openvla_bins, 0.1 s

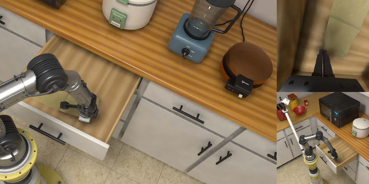R -214 107 1214, -19 30 94, 21 -92 33, 2. Camera 1871, 23 -50 -84

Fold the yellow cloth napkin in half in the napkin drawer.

128 129 129 127 129 131 1
